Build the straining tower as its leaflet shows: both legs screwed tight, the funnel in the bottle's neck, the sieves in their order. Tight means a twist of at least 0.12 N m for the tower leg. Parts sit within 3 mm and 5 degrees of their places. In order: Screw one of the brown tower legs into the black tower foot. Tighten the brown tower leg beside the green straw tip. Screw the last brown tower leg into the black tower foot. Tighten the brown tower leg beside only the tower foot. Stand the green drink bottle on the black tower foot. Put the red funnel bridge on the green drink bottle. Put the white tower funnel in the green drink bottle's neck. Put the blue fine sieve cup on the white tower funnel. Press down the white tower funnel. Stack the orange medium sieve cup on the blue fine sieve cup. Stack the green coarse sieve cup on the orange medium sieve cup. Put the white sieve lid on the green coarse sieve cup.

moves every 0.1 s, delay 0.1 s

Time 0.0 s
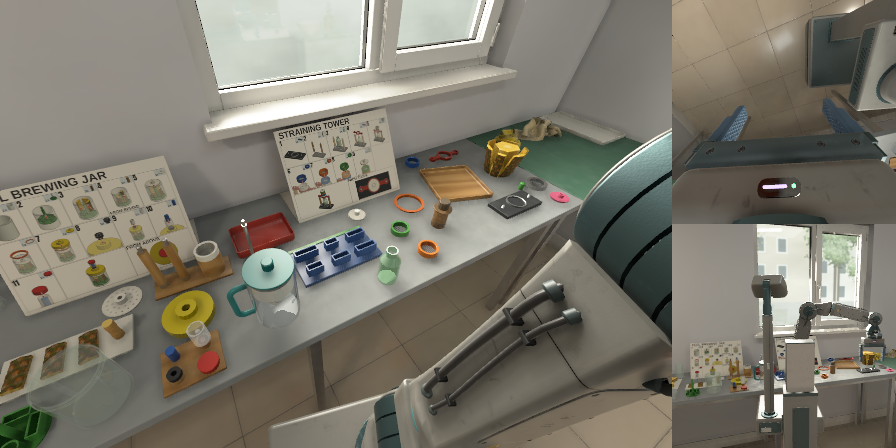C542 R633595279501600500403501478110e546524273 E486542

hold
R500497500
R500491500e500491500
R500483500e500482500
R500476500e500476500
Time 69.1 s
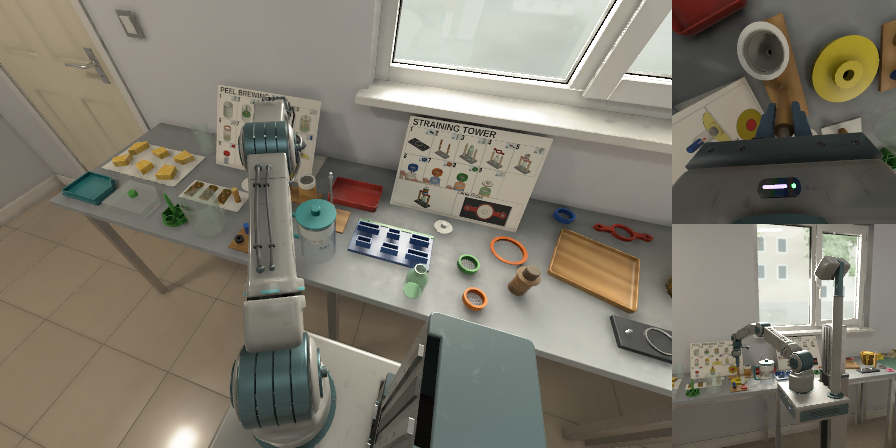C549 R459660449501600501442501419021e469577364 E428549

R501462501
R500464500
R500473500
R500484500
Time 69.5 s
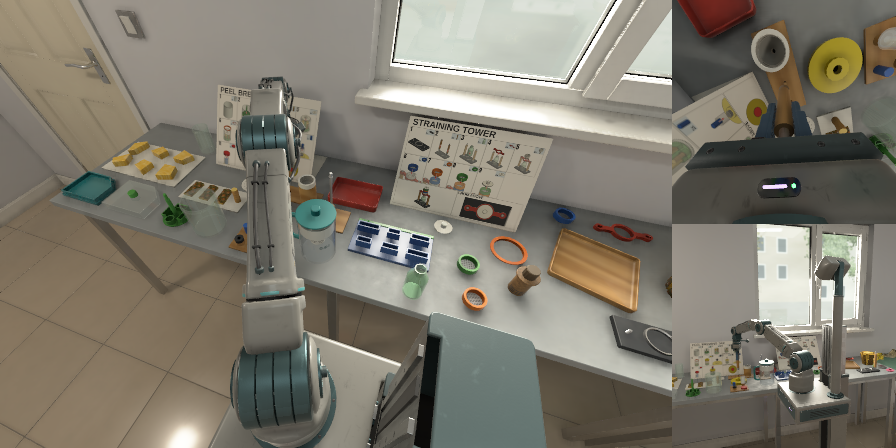C548 R459646450501600501442501419021e469573363 E428549

hold
hold
R500500499
hold
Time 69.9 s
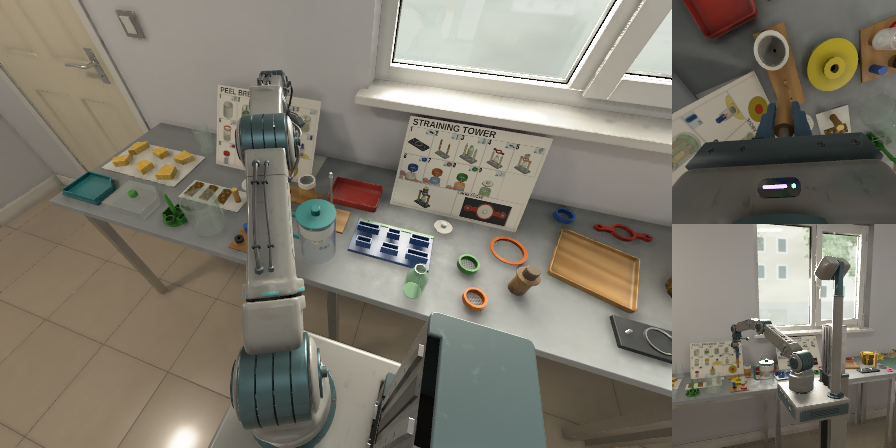C548 R459644449501600501442501419021e470573362 E428549

hold
hold
R503486498500499500500
R506471494500497500500
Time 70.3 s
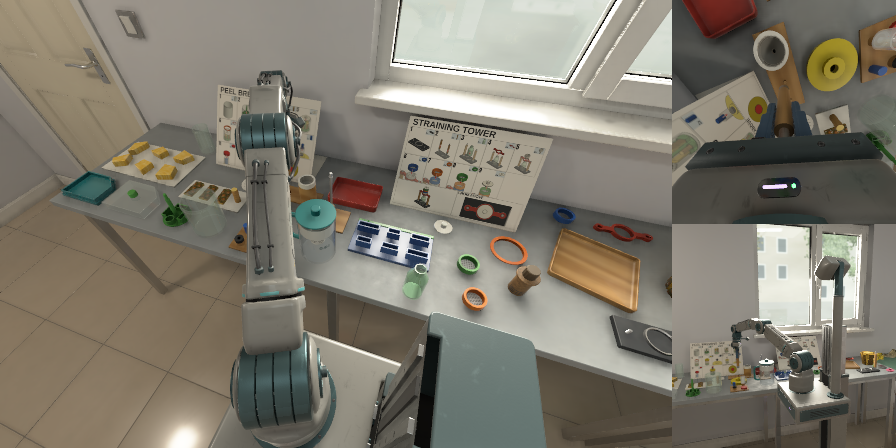C549 R459643449501600501442501418021e470572362 E428549

R514456486500494500500
R522452478500491500500
R531456469500488500500
R536464461499485500500
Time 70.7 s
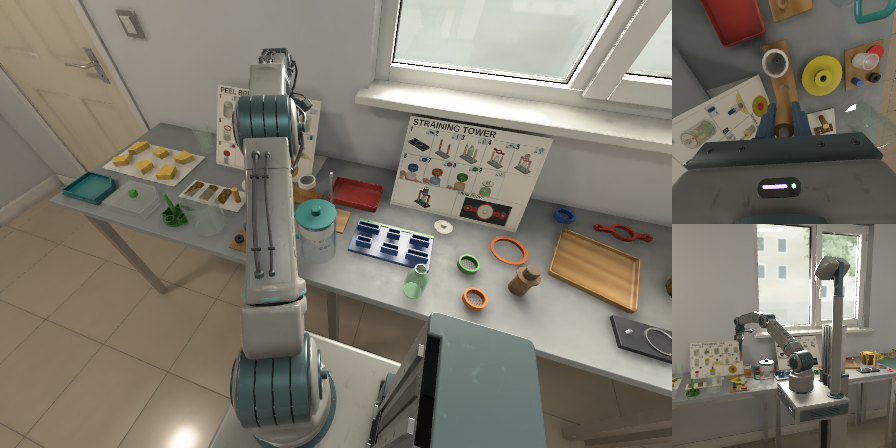C549 R468625441501600501452501412021e475557353 E428549

R538470457499482500500
R539471455499482500500
R539472454500482500500
R539473453500482500500
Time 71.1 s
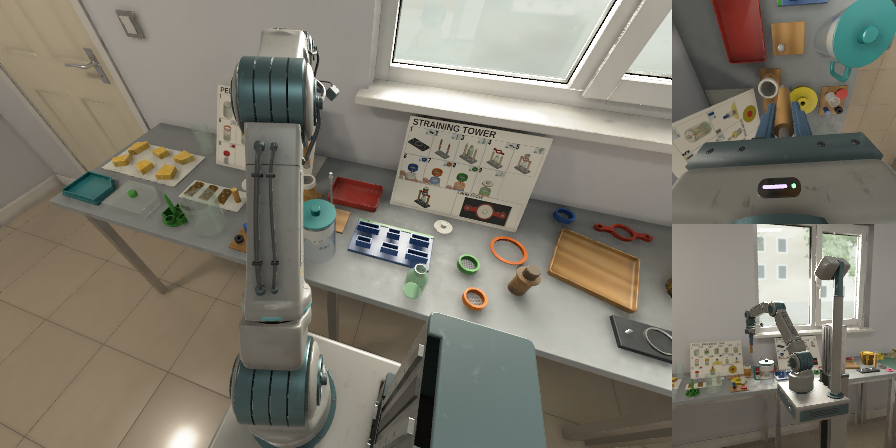C548 R483614423500600501475501403021e483540336 E428549

R540473453499482500500
R541474453499482500500
R543479453499481500500
R544487453500481500500
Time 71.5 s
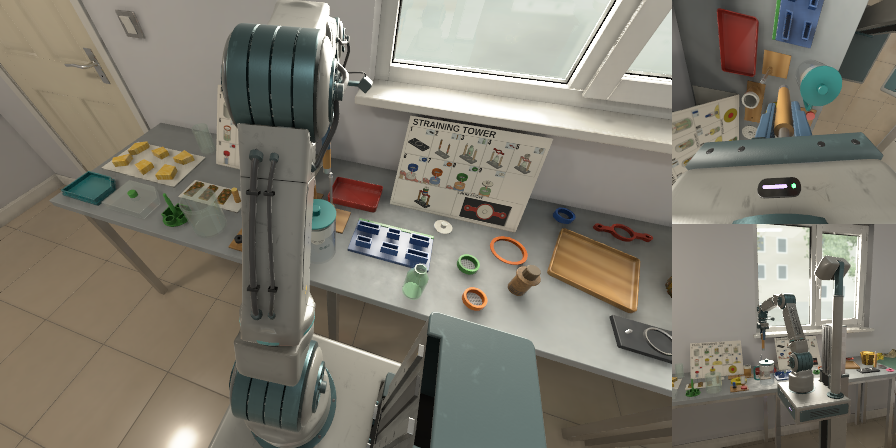C548 R499604404500600501501501400021e488529317 E428549

R542505455500482500500
R538522458499483500500
R533532464499485499500
R528533470500488499500
